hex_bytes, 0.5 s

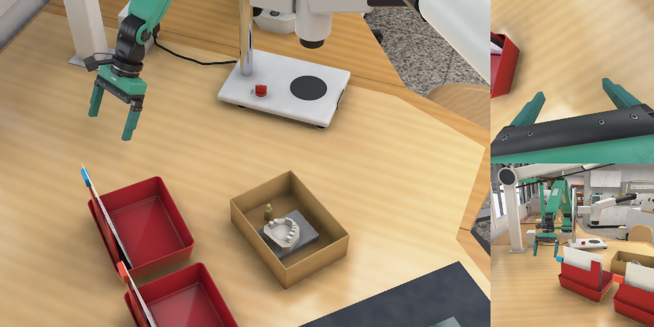R -315 1065 1095, -34 85 -41, -72 5 69, 109. Camera 2024, -1 74 67, 100 1 0

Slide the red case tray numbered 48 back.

done
